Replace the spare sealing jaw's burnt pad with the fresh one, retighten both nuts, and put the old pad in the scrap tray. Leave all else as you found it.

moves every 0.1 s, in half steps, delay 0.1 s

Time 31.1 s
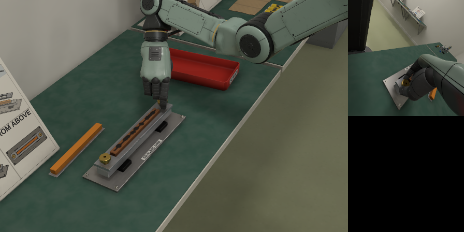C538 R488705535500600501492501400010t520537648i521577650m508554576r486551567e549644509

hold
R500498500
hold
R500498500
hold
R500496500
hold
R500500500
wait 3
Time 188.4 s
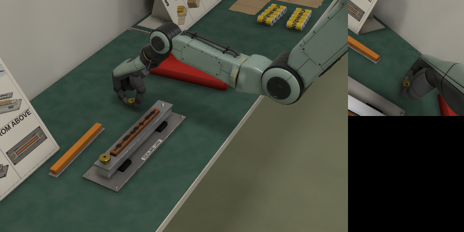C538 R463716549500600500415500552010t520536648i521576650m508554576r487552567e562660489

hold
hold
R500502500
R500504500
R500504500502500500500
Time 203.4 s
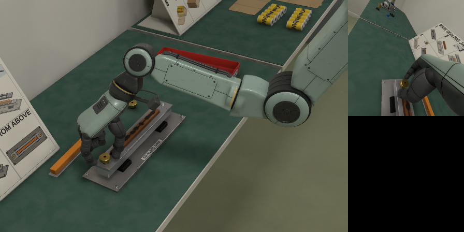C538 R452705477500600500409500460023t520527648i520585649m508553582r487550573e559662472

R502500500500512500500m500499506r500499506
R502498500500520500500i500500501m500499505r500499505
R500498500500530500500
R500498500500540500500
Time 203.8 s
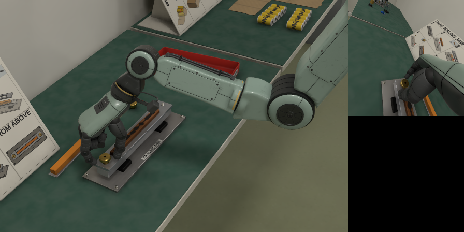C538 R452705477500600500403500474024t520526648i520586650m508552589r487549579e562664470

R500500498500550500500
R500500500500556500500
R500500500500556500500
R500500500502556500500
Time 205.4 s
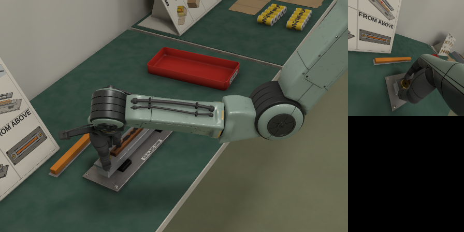C538 R452705478499600500487500599024t520526648i520586650m508552589r487549580e546656455

R500500498500526498500
R500500500500516498500
hold
hold
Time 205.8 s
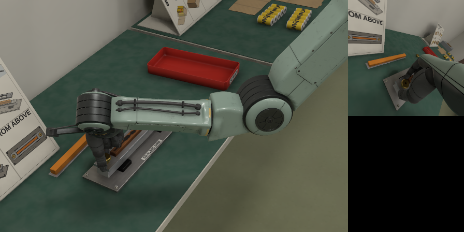C538 R451705477500600500500500600024t520526648i520586650m508552589r487549580e542652454

R502500500
hold
Rt500503500i500497499
Ri500495499
R500502500t500507499i501491498m500500497r500500497
Rt501511498i502488498m500500496r500500496
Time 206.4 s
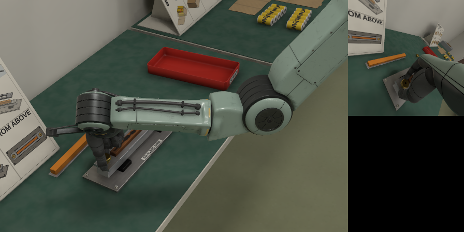C538 R452705477500600500500500600018t520530648i520581649m508552589r487549579e542653454

Rt501513497i502487497
Rt501511498i501490498m500500496r500500497
Ri501490498m500500496r500500497
Rt501511498m500500496r500500497
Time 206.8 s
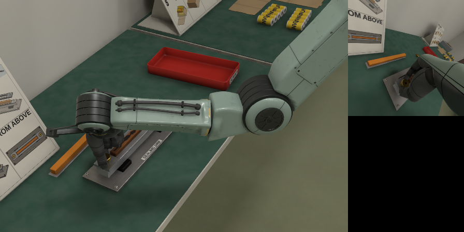C538 R452705477500600500500500600011t520535648i521576649m508552583r487549574e542653454

Rt501512497i502488497m500500496r500500497
R500500500500496500500m500500496r500501497
R500500500500490500500t501513497i502487497r500501497
R500500500498484500500m500501497r500501497
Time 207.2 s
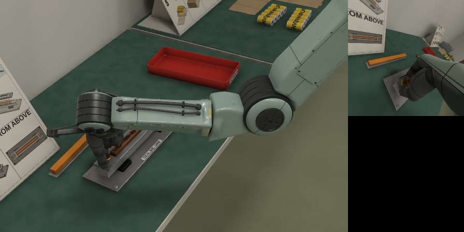C538 R452705477500600500496500600010t520535648i521576649m509552578r487550570e543653454

R500500500498480500500
R500500500500476500500m500501498r500501498
R500500500500470502500
R500500500500468502500
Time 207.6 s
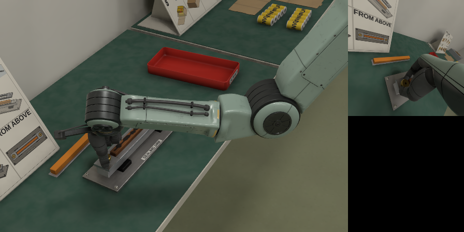C538 R452705477500600500478500597011t520535648i521576650m509554576r487551568e548657455

R500500500500468500500
R500500500500466500500
R500500500500466500500
R502500500500468502500
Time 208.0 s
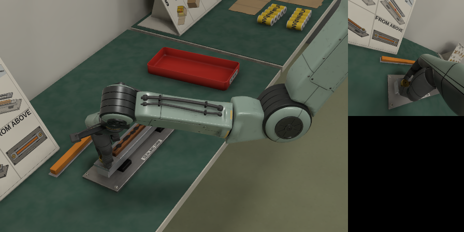C538 R452705477501600500454500589011t520535648i521576650m509554576r487551568e555661457

R502500500500468502500
R500500500500466500500
R500502500500466500500
R502502500498468500500
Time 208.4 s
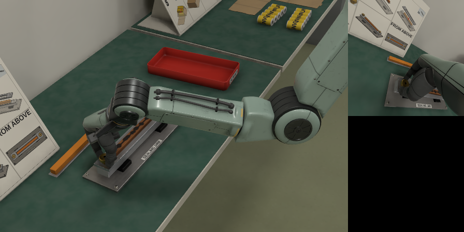C538 R452705477500600500433500574011t520535648i521576650m509554576r487551568e560664459

R502500500498468500500
R502502502500466502500
R500502502500466502500
R500500500498466500500
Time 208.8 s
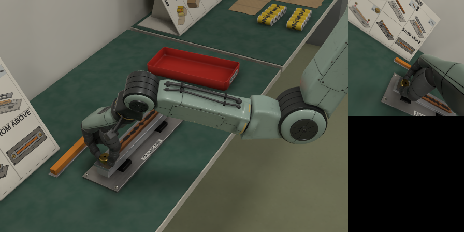C538 R452705477500600500416500554011t521535648i521576650m509554576r487551568e564666461

R500502502498468500500
R500502502500468500500t499512497i502487496r499501500
R500500502500466500500
R500500500500466500500
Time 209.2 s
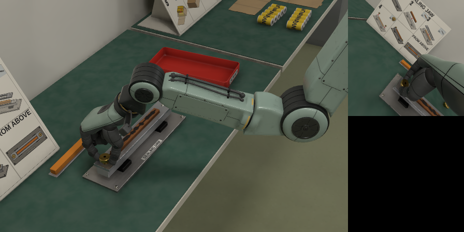C538 R452705477500600500405500531011t521535648i521576650m509554576r486551568e566666464

R500500502498468500500
R500500502498468500500
R502500502500466500500
R502500500500466500500
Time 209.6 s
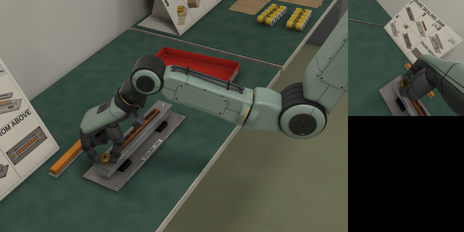C538 R452705477500600500400500506011t520535648i521576650m509554576r486552568e565666466

R502500502498468500500
R502500502498468500500
R502500502500468500500
R502502502500470500500
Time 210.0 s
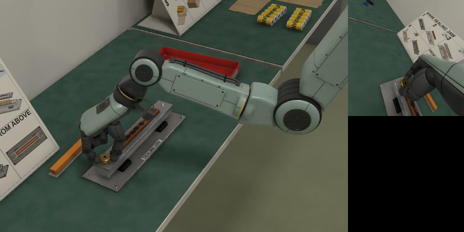C538 R452705477499600500402500481011t520535648i521576650m509554576r486552568e563665469

R500502502498472500500
R500500502500476498500
R500500502500482498500
R500502502500488500500
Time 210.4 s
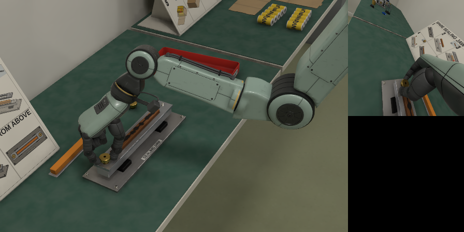C538 R452705477500600500407500463011t520535648i521576649m509554576r486552568e560663471

R502500502500492500500
hold
hold
hold
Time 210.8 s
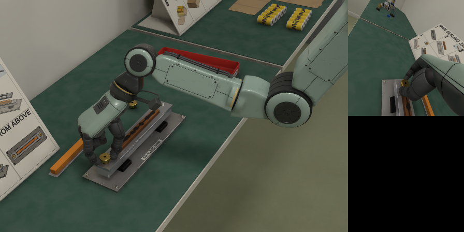C538 R452705477499600500409499459011t520535648i521576650m509554576r486552568e560663472

Rt499507498i501492498
Rt500501500i500499500
Rt500499500i500501500
hold
R500502500t500499500i500500499
Rt500499500i500501500
Rt500495500i500504500
Rt499492500i499507500m500499506r500498505
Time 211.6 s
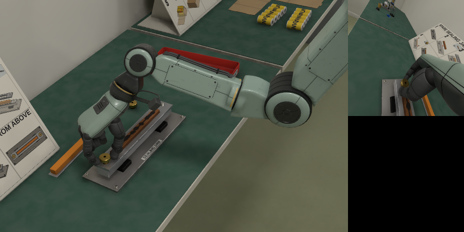C538 R452705477500600500408500460014t520533648i521579650m509554576r486552568e559663472

Ri499506500m500499507r500499506
Rt499496500m500500507r501499506
Rm499500507r501499506
Rm499500507r500499505
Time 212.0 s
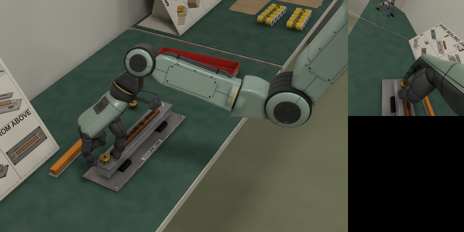C538 R452705477500600500408500460024t520526648i520585650m509553583r486550574e559663472

R500500500498504500500m500499504r500499505
R500500502498512500500m500500503
R500500502500520500500
R500498500502530500500
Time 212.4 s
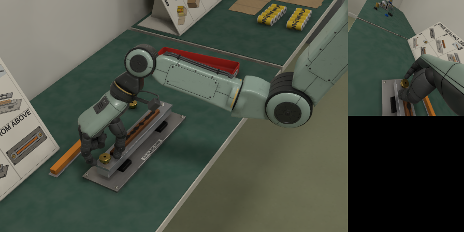C538 R452705478500600499406500466024t519526648i520586650m508552589r487549580e561663471

R500498498500540500500
R500500498500550500500t500501500
R500500500502556500500
R500498500502556500500
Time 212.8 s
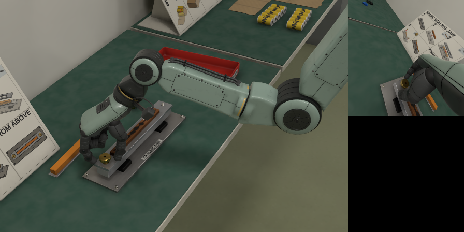C538 R452705477500600499400500498024t519526648i520586650m508552589r487549580e565666467

R500498500500556500500
R500500500500558500500
R500500500502558500500
R500500498502556498500
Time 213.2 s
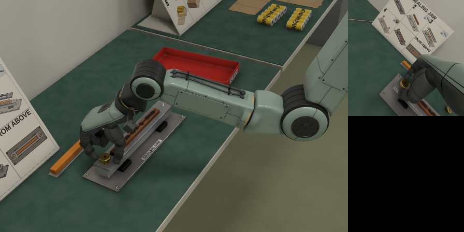C538 R452705477500600499409500541023t519527648i520586650m508552589r487549580e565666462

R498500498502556498500
R498500500502556498500
R500500500500558498500
R500500500500558500500
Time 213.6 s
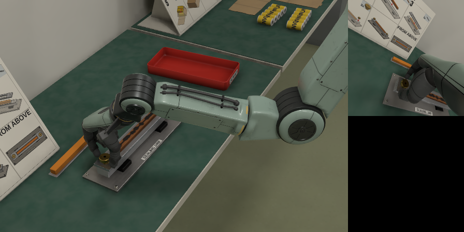C538 R452705477500600499435500576023t519527648i520586650m508552589r487549580e559663458

R500500500502556498500
R500500498500556498500
R500500498500554498500
R500500500500546498500
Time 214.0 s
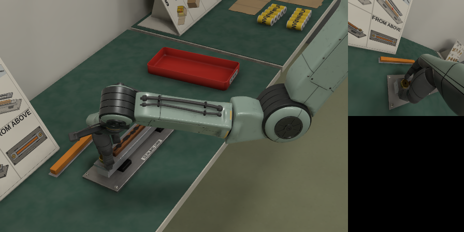C538 R452705477499600499474500596023t519527648i520586650m508552589r487549580e549657455

R500500500500536498500
R500500500500526498500
R500500500500516498500
hold
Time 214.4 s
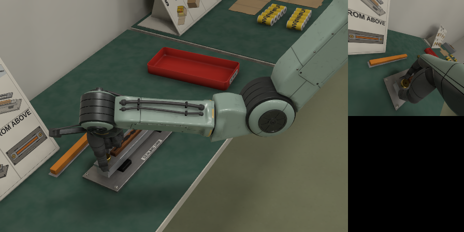C538 R452705477500600500499500600023t519527648i520586650m508552589r487549580e542653454

R500500500500502500500
hold
hold
Rt500502500i500498500
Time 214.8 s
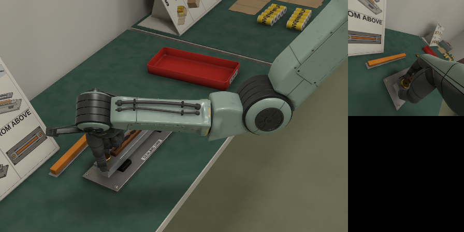C538 R452705477500600500501500600021t519528648i520585650m508552589r487549580e542653454

hold
Rt501506499i501494499m500500498r500500498
Rt501511498i501489498m500500496r500500496
Rt501514497i502486497
Rt500512498i501489498m500500496r500500496
Ri501491498m500500496r500500497
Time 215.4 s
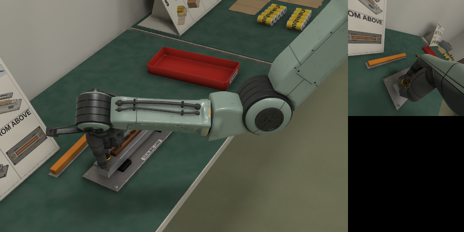C538 R452705477500600500500500600010t520535647i521577649m508552585r487549576e542653454

Rt500510498i501490498m500500496r500500497
R502500500500498498500t501512497i502489497m500500496r500501497
R502500500500494498500m500500496r500501497
R500500500500490500500i502488497m500500496r500501497
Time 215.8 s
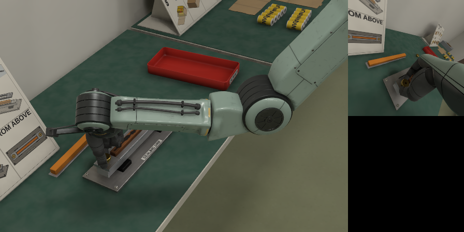C538 R452705477501600500498500600010t520536648i521577649m508552580r487550572e542653454

R502500500500484500500
R502500500500480500500m500501498r500501497
R500500500500476500500
R500500500500472500500
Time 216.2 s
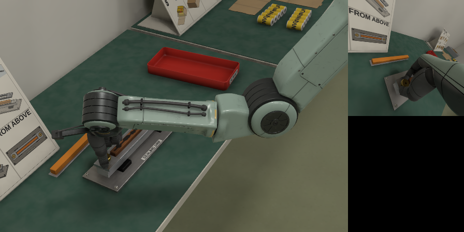C538 R452705477501600500484500599010t521536648i521577649m508553577r487551568e546656455

R500500500500468502500
R502500500500466502500
R502500500500466500500
R500500500500466500500
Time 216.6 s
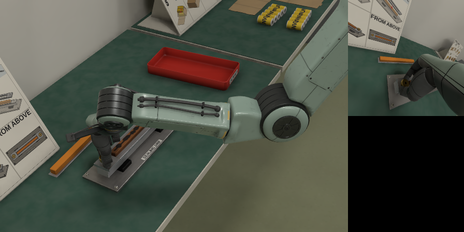C538 R452705477501600500459500591010t521536648i521577649m508553576r487551568e553660456

R500500500498466502500
R500500500498468502500
R500500500500468500500
R500500500500466500500
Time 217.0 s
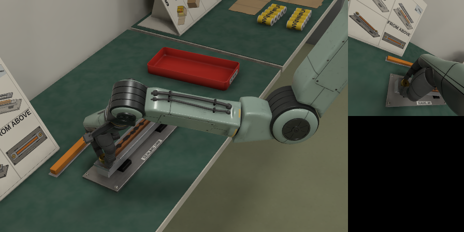C538 R452705477501600500438500578010t521536648i521577649m508553576r487551568e559663458

R502500502500466500500t499510498i501491498m500501499r500501499
R502500502500468502500t499511497i501489497
R500500502498468502500t500512497
R500500502498466500500t500513497i502487497
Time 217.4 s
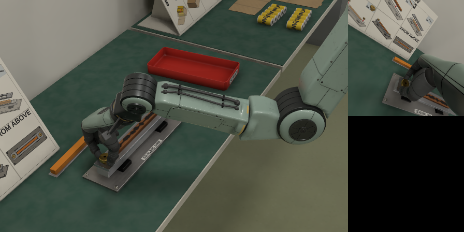C538 R452705477500600500420500560011t520536648i521577649m508554576r487552567e563665461

R500500502500466500500
R502500502500468500500
R502500500500468500500
R500500502498468500500
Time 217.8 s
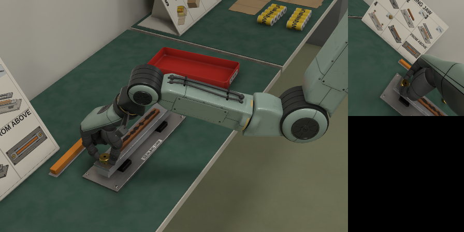C538 R452705477501600501407500537011t521536648i521577650m508554575r487552567e565666463

R500500502498466500500
R502500502498466500500
R500500500500468500500
R500500502500468500500
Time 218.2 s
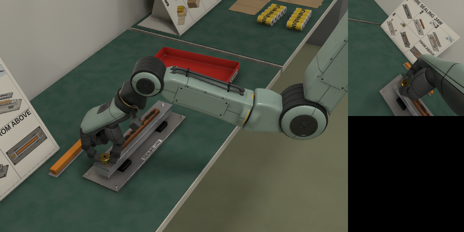C538 R452705477501600500401500512011t521536648i521577650m508554575r487552567e565666465

R500500502498466500500
R500500502498466500500
R500500502498466500500
R500500502498468500500
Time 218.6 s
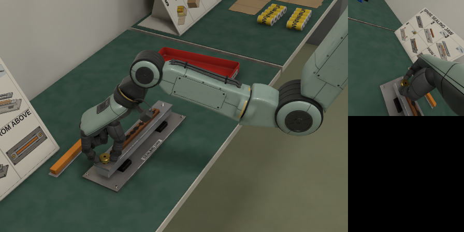C538 R452705477500600500401500486011t521536648i521577650m508554575r487552567e563665468

R500500502500470500500
R500500502500474500500
R500500502498478500500
R500502502498482498500
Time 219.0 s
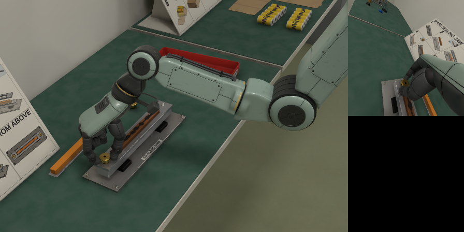C538 R452705477500600500406500466011t521536648i521577650m508554575r487552567e561663471

R500502502500486498500
R500500502500492500500
hold
hold
